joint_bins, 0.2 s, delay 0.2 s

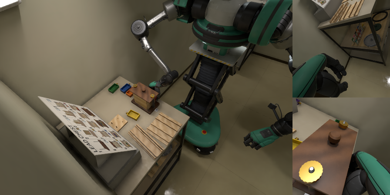R joints 71 36 -114 108 -137 97 1, 383 -183 841, 28 5 -96, 2 -100 -5, 34, tips 15 13 125, 15 80 125, 6 43 74, -10 41 64, -22 39 57. L joints -33 38 26 106 75 -61 -56, 306 409 845, 0 0 -100, -80 60 0, 13, tips 15 -33 124, 24 -61 125, 7 -61 125, -10 -40 66, -21 -39 60. Torso joints 364. Base. Camera 862 297 1672, -41 -48 -78, -67 74 -9

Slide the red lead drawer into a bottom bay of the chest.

127 129 125 133 122 131 135 89 128 128 128 128 128 128 128 128 128 128 127 129 128 128 128 128 128 128 128 128 128 128 35 128 128 128 128 128 128 128 128 128 128 128 128 128 128 128 128 128 128 128
